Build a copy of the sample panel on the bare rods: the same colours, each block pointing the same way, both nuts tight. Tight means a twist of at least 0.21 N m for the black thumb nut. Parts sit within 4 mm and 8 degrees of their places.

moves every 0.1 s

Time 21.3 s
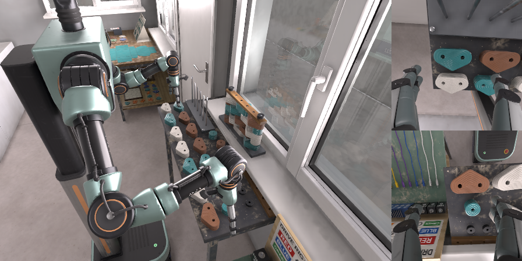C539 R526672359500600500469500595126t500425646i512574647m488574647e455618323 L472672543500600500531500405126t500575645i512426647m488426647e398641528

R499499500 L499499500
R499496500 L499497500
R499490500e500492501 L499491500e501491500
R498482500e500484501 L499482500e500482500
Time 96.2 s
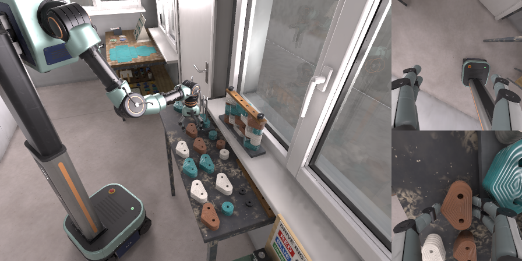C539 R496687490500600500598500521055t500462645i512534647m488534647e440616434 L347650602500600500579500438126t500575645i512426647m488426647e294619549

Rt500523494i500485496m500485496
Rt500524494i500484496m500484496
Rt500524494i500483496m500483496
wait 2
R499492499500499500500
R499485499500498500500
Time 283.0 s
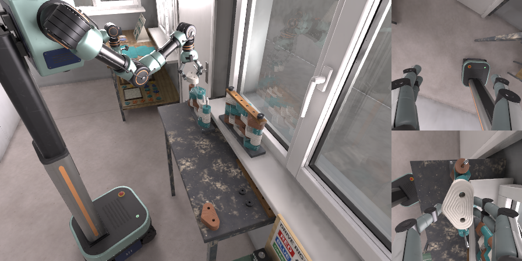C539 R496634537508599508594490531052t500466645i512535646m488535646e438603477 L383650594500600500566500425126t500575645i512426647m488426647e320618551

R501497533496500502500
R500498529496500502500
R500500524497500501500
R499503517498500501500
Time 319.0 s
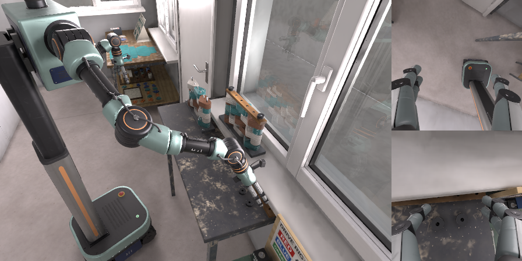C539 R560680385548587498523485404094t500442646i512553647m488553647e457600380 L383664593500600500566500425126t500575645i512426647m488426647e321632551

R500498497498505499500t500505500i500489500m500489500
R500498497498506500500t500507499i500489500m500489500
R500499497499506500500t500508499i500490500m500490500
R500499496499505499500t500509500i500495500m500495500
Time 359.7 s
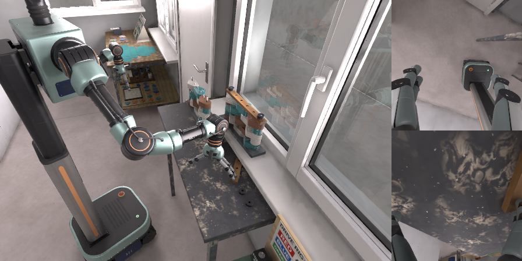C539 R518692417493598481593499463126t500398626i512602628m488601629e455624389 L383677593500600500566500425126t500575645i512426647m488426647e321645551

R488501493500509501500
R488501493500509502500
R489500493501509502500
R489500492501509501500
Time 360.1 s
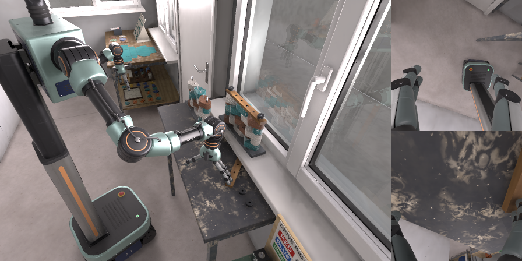C539 R514692414491598482588499452126t500398626i512603628m488601629e453621384 L383677593500600500566500425126t500575645i512426647m488426647e321645551

R489501492500509501500
R489501493500509502500
R489500493501509502500
R489500492501509501500
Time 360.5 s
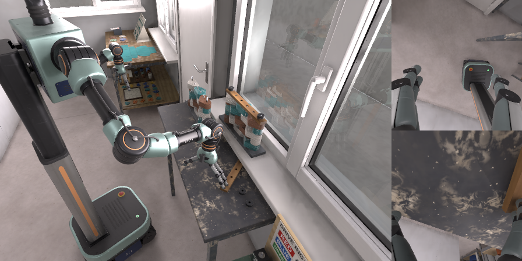C539 R510692412488598483581499442126t500398626i512603628m488601629e453617379 L383677593500600500566500425126t500575645i512426647m488426647e321645551

R490501492501509501500
R490501492501509501500
R490500492501509502500
R491500493501508502500
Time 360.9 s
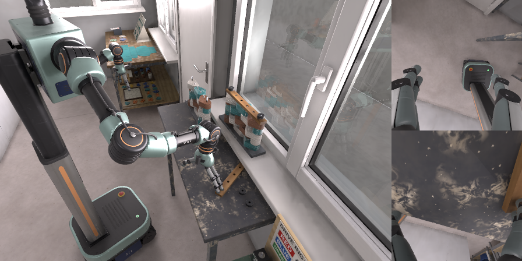C539 R507692409486598484574499432126t500398626i512602628m488601629e453612375 L383677593500600500566500425126t500575645i512426647m488426647e321645551

R492501493501508501500
R492501493501507501500
R492500494501506501500
R494500495501505501500
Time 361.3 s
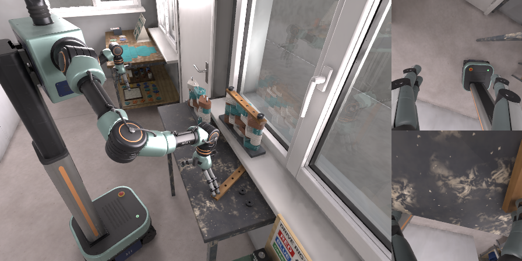C539 R504692407485598485568499426126t500398626i512602628m488601629e453606371 L383677593500600500566500425126t500575645i512426647m488426647e321645551

R495500496501504501500
R496501497501503501500i500499500
R497501498501502501500
hold
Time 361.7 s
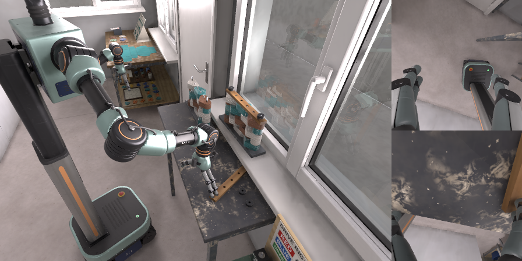C539 R504692406485598485565499424126t500398626i512602629m488601629e453604370 L383677593500600500566500425126t500575645i512426647m488426647e321645551

hold
Ri500501499
R499498499500500500500
R499495500501500501500
R500492500502501502500
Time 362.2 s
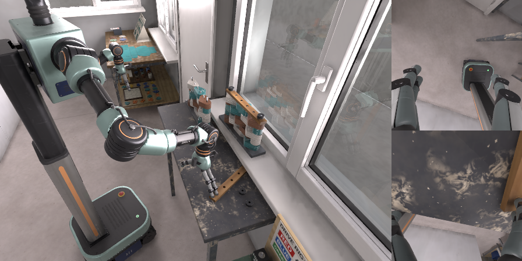C539 R504691406485598486565499424126t500398626i512601629m488601629e454603370 L383677593500600500566500425126t500575645i512426647m488426647e321645551

R501487500
R501486500
R500491501
hold
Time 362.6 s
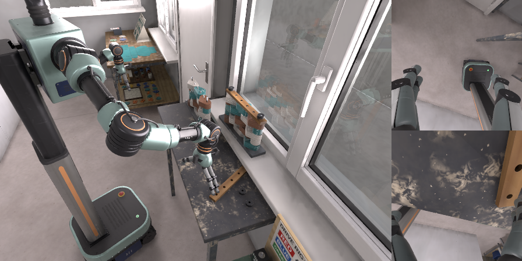C539 R504687406484598486565500424126t500398626i512601629m488601629e456597369 L383677593500600500566500425126t500575645i512426647m488426647e321645551

hold
hold
R501495500501500499500t500507506i500492505m500492505
R505492500502499498500t500512510i500487508m500487508
R509488501502498498500t500512510i500487509m500487509
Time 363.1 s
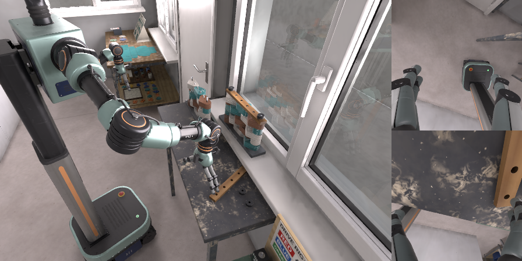C539 R506686406485598488565501424126t500404631i512594634m488594634e457594369 L383677593500600500566500425126t500575645i512426647m488426647e321645551

R513485501503498497500t500513509i500489507m500489507
R518484501503498496500t500512508i500487508m500487508
R521486501503498496500t500511508i500487508m500487508
R523489502504498497500t500509506i500488506m500488506
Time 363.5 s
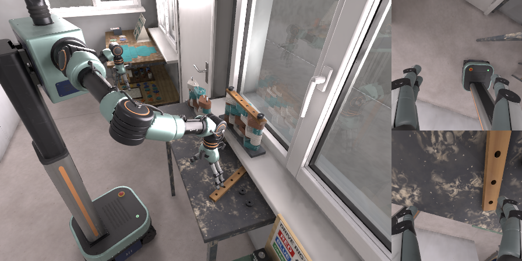C539 R513680407490599492568501426126t500419642i512579643m488580643e460588370 L383677593500600500566500425126t500575645i512426647m488426647e321645551

R525490502504498497500t500511503i500489503m500489503
R524492502503497496500t500511501i500489501m500489501
R524493502503497496500t500507500i500488500m500487500
R524495503502498497500t500502500i500488500m500488500
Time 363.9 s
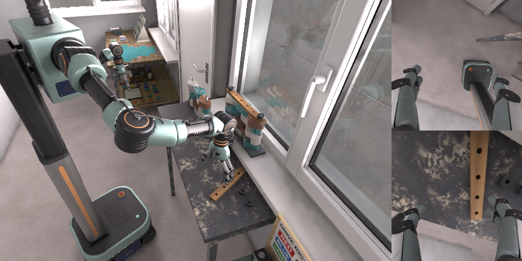C539 R524677408495600497570501429115t500431645i512564647m488564647e460598373 L383677593500600500566500425126t500575645i512426647m488426647e321645551

R526497504502498497500t500504500i500488500m500488500
R526500504502498497500t500509500i500488500m500488500
R526502504501499497500t500510500i500488500m500488500
R523504504501499498500t500510500i500488500m500488500
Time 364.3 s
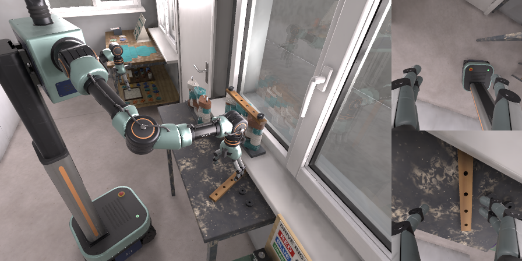C539 R536677410498600500572501431092t500440646i512549647m488549647e463610383 L383677593500600500566500425126t500575645i512426647m488426647e321645551

R520504503t500509500i500488500m500488500
R515503502t500509500i500488500m500488500
R510502501t500510500i500489500m500489500
R504501500t500510500i500495500m500495500
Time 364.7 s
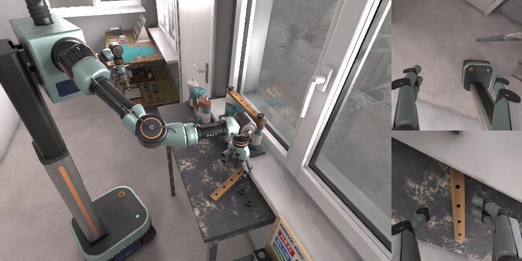C539 R543679411498600501573502431070t500449646i512537647m488537647e467614393 L383677593500600500566500425126t500575645i512426647m488426647e321645551

R500499500500500499500t500510500i500496500m500496500
Rt500510500
Rt500503500i500499500m500499500
Rt500508499i500492499m500492499
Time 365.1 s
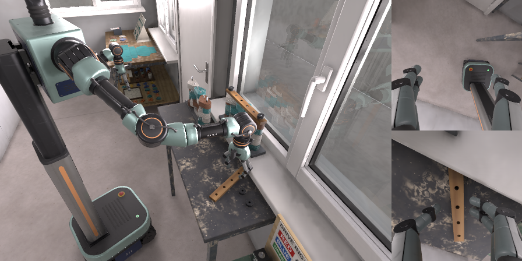C539 R544679411499600501573501431053t500462646i512532647m488532647e467614393 L383677593500600500566500425126t500575645i512426647m488426647e320645551

Rt500503500i500499500m500499500
Rt500505500
R499499500
R498502500
